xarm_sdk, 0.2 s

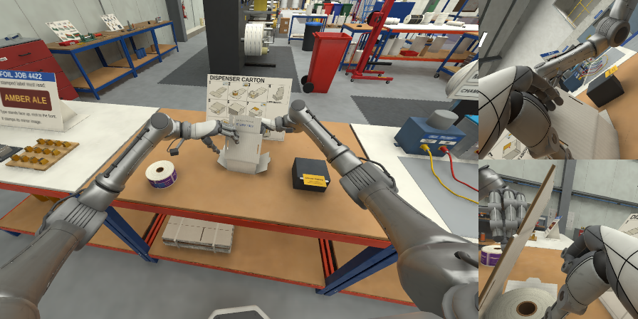R 743 -83 966, -17 69 -71, 52 67 53, 37, tips 9 -7 134, 23 45 69, 7 47 80, -11 43 71. L 664 -16 1002, 11 -63 -77, 3 77 -63, 78, tips 9 8 134, 24 -86 135, 7 -86 136, -7 -88 132. Base. Camera 136 -8 1427, 72 -7 -69, -9 -100 0
right.set_servo_cartesian([743.2, -83.4, 965.6, 143.2, -28.0, 161.5])
right.set_gripper_position(303)
right.move_thumb(9.1, -7.1, 133.9)
right.move_index(22.6, 45.3, 68.9)
right.move_middle(6.7, 46.9, 79.9)
right.move_ring(-10.7, 43.4, 71.1)
left.set_servo_cartesian([664.5, -16.1, 1001.9, -140.3, 6.0, -176.9])
left.set_gripper_position(638)
left.move_thumb(9.0, 8.0, 133.5)
left.move_index(24.4, -86.1, 135.5)
left.move_middle(6.5, -86.0, 135.6)
left.move_ring(-7.3, -87.8, 132.5)
base.move(0.0, 0.0, 0.0)

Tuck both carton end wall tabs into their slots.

right.set_servo_cartesian([743.3, -81.8, 960.2, 142.0, -27.9, 162.1])
right.set_gripper_position(323)
right.move_thumb(9.2, -10.0, 133.8)
right.move_index(22.6, 45.3, 68.8)
right.move_middle(6.9, 47.1, 80.7)
right.move_ring(-10.7, 43.4, 70.5)
left.set_servo_cartesian([673.2, -18.3, 998.2, -140.4, 6.0, -176.8])
left.set_gripper_position(637)
left.move_thumb(9.1, 8.1, 133.3)
left.move_index(24.4, -86.5, 135.6)
left.move_middle(6.1, -86.2, 135.6)
left.move_ring(-6.8, -86.5, 132.6)
